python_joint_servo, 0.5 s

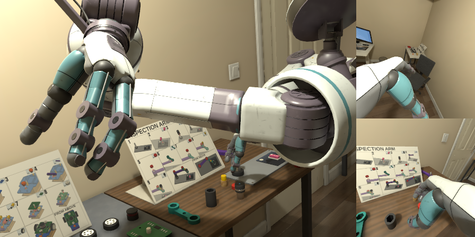R joints 119 26 -108 141 -140 103 -19, 519 32 147, 26 34 -90, 80 -60 1, 59, tips 21 18 153, 33 97 154, 9 98 155. L joints 126 34 50 119 -97 -62 40, -48 817 584, -8 71 -70, 99 10 0, 119, tips 21 14 152, 30 -130 154, 6 -130 154. Torso joints 437. Base. Camera -489 947 720, 79 -55 -27, -59 -80 -10
right.servo_j([2.068, 0.454, -1.891, 2.466, -2.449, 1.803, -0.328])
right.gripper.move(0.059)
right.move_thumb(0.021, 0.018, 0.153)
right.move_index(0.033, 0.097, 0.154)
right.move_middle(0.009, 0.098, 0.155)
left.servo_j([2.197, 0.592, 0.881, 2.081, -1.697, -1.082, 0.702])
left.gripper.move(0.119)
left.move_thumb(0.021, 0.014, 0.152)
left.move_index(0.030, -0.130, 0.154)
left.move_middle(0.006, -0.130, 0.154)
torso.move(0.437)
base.move(0.000, 0.000, 0.000)

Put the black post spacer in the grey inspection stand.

right.servo_j([2.056, 0.212, -2.107, 2.387, -2.626, 1.865, 0.152])
right.gripper.move(0.060)
right.move_thumb(0.021, 0.017, 0.153)
left.servo_j([2.198, 0.592, 0.880, 2.082, -1.698, -1.083, 0.700])
left.move_thumb(0.021, 0.013, 0.152)
